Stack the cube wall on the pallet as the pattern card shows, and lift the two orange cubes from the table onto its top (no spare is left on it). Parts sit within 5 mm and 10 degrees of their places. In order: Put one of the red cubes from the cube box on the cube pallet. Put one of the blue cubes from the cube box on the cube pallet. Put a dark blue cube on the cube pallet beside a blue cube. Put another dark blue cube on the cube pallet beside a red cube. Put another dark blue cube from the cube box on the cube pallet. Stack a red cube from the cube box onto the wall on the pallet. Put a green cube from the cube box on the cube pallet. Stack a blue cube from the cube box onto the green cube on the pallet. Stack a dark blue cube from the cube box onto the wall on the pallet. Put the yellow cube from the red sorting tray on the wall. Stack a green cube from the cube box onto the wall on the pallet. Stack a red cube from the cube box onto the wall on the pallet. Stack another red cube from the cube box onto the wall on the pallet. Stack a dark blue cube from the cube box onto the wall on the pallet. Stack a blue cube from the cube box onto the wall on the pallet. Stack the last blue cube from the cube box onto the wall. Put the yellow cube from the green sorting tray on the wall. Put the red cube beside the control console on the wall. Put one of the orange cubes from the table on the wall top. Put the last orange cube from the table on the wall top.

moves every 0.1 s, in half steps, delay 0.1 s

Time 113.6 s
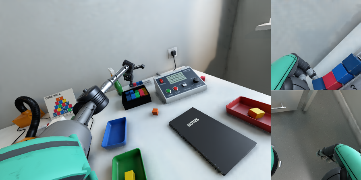C529 R561651164476594477567533566096t515488623i521606624m504606625r487607622l472604602e573524118 L466584430478598503519507402010t515471624i515437625m507455563r490458556l478458551e443544328 E548515

L496500498497500512500
L500500498495500518500
L500500496495498524500
L502500496495498524500
L504500498495500524500
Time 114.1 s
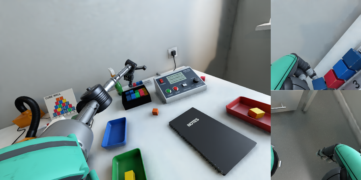C529 R561651164476594477567533566096t515488623i521606624m504606625r487607622l472604602e573524118 L466584429464593500518507402010t515471624i515437625m507455563r490458556l478458551e450543329 E548515

L502500498493500524500
L502500498495500524500
L502502498495500522500
L500502500495500518500
L502500500497500514500
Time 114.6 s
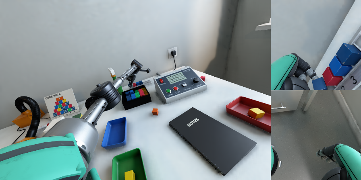C529 R561651164476594477567533566096t515488623i521606624m504606625r487607622l472604602e573524118 L465584429447585496517506402010t515471624i515437625m507455563r490458556l478458551e461543329 E548515

L500500498498500510500
L500500498500500506500
hold
hold
hold
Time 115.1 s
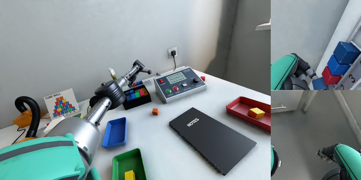C529 R561651164476594477567533566096t515488623i521606624m504606625r487607622l472604602e573524118 L465584429443582496517506402010t515471624i515437625m507455563r490458556l478458551e463543328 E548515

L498504502t501489497i501509498r500499500
L498508502t501491497i501508498
L500510502t501491498
L500508502t501493498i501508498
L500508502i501507498
L500508502
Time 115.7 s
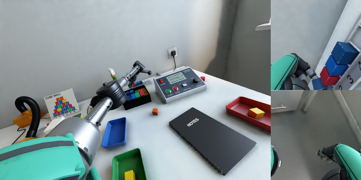C529 R561651165476594477567533566096t515488623i521606624m504606625r487607622l472604602e573524118 L465585429443582496517507402010t515471624i515436625m507455563r490457556l478458551e465543328 E548515

L502508502i501506499
L504504502t501493499e528494495
L506502500m500500501l500501501
L506502498
L504504500
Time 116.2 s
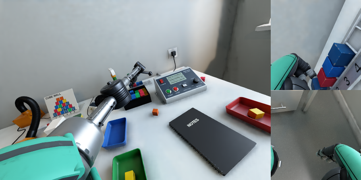C529 R562651165476594477567533566096t515488623i521606624m504606625r487607622l472604602e574525118 L467587430443582496517506402007t516469624i516438625m507455563r490457556l478458551e469543327 E548515

L504502500t500494499i501506499r500500501
L504500500e528496495
hold
hold
Lt501494498i501507498l501500500
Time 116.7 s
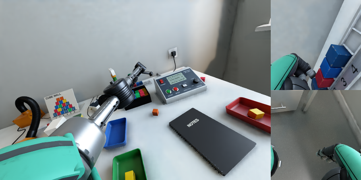C529 R562651165476594477567533566096t515488623i521606624m504606625r487607622l472604602e574525118 L467588429443582495517506402007t515468624i516438626m507455564r490457557l478459552e473543326 E548515

hold
hold
Lt500495499i500505499
Lt500498500i500502500
Lt500501500i500499500
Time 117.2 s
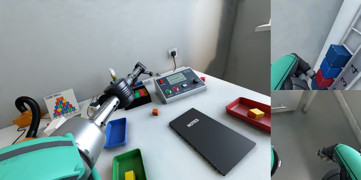C529 R562651165476594477567533566096t515488623i521606624m504606625r487607622l472604602e574525118 L467588430443582496517506402007t515469624i515437626m507455564r490457557l479459552e473543326 E548515

Lt500501500i500499500
Lt500502500i500498500
Lt500502500i500497500
Lt500506500i500494500m500501502r500501501l500501501
Lt500507500i500493500m500502504r500502504
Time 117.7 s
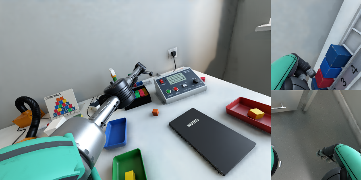C529 R562651165476594477567533566096t515488623i521606624m504606625r487607622l472604602e574525118 L467588430443582496517506402013t515472624i516434626m507455564r490457557l478459552e473543326 E548515

Lt500506500m499500506r500500504l500502505
Lm499500506r500500504
Lt500502500m500500506r500500503l500500504
Lm500501504l501500502
Lm500500502r500500502l501500502
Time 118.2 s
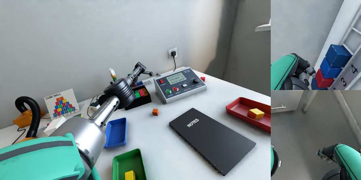C529 R562651165476594477567533566096t515488623i521606624m504606625r487607622l472604602e574525118 L467588430443582496517506402021t515478624i516428626m506457573r490458564l479461558e473543326 E548515

Lm500500501r500500502
Ll500500502
L500494502500500494500m500500501r500501501e474502507
L500486504503500488500
L496476502507500480500r500501501
L496470498509500474500
L492466492509498472500
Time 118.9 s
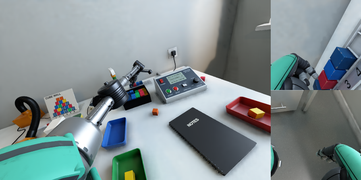C529 R561651164476594477567533566096t515488623i521606624m504606625r487607622l472604602e573524118 L467584430451587498517508402021t515478624i516428626m506457574r490459565l479461560e458543329 E548515

L497466488507498472500
L501466482507500472500
L507468478507502472500
L507470476505502474500e437492487
L509474478503502476500
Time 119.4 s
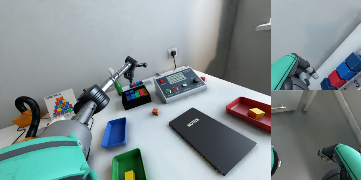C529 R562651165476594477567533566096t515488623i521606624m504606625r487607622l472604602e573524118 L468577426473596504519509402021t515478624i516428626m506457574r490460566l479461560e440543328 E548515

L507480484503502482500
L506484490503502486500
hold
hold
hold
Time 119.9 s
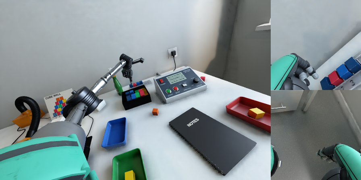C529 R562651165476594477567533566096t515488623i521606624m504606625r487607622l472604602e573524118 L470573423485599506519509402021t515478624i516428626m506457574r490460566l479461560e435542326 E548515

L496504504500500498500
L492510510500500496500
L485518515498500494500
L485522519498500494500
L483524521500500492500
